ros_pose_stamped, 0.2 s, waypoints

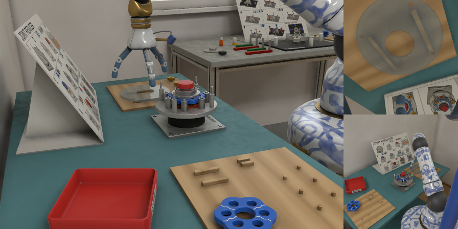R 485 -389 71, 0 0 -100, 87 50 0, 142, tips 0 -95 139, 81 47 139, -81 46 139. Base. Camera 758 666 361, -30 -88 -36, -94 33 -3
pose: {position: {x: 0.4851, y: -0.3890, z: 0.0713}, orientation: {x: 0.501, y: 0.865, z: 0.000, w: 0.002}}
gripper: {position: 0.1421}
thumb: {thumb_x: 0.0000, thumb_y: -0.0954, thumb_z: 0.1389}
index: {index_x: 0.0807, index_y: 0.0468, index_z: 0.1393}
middle: {middle_x: -0.0808, middle_y: 0.0464, middle_z: 0.1394}
base: {forward: 0.0000, left: 0.0000, turn_left: 0.000}

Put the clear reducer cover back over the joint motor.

pose: {position: {x: 0.4872, y: -0.3899, z: 0.0676}, orientation: {x: 0.498, y: 0.867, z: -0.002, w: 0.005}}
thumb: {thumb_x: 0.0000, thumb_y: -0.0943, thumb_z: 0.1395}
index: {index_x: 0.0810, index_y: 0.0469, index_z: 0.1391}
middle: {middle_x: -0.0811, middle_y: 0.0465, middle_z: 0.1391}
base: {forward: 0.0001, left: 0.0003, turn_left: 0.000}
